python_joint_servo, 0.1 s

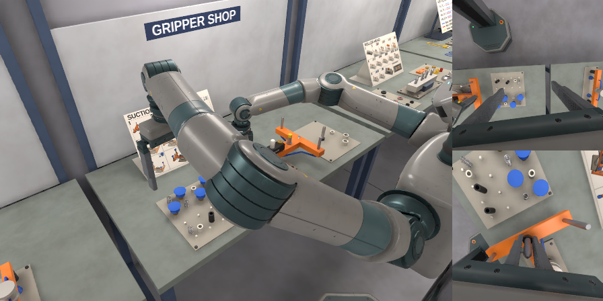R joints 101 -2 -103 65 -74 82 16, 663 103 113, -1 0 -100, 76 -65 0, 25. L joints -23 132 31 87 128 -92 18, 544 472 376, 0 0 -100, 0 100 0, 128. Torso joints 679. Base. Camera 9 785 887, 59 -55 -59, -69 -73 -2
right.servo_j([1.759, -0.042, -1.803, 1.133, -1.294, 1.437, 0.273])
right.gripper.move(0.025)
left.servo_j([-0.398, 2.299, 0.537, 1.526, 2.228, -1.613, 0.314])
left.gripper.move(0.128)
torso.move(0.679)
base.move(0.000, 0.000, 0.000)

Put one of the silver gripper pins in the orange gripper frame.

right.servo_j([1.778, -0.055, -1.848, 1.130, -1.261, 1.408, 0.866])
right.gripper.move(0.000)
left.servo_j([-0.400, 2.299, 0.537, 1.524, 2.228, -1.613, 0.312])
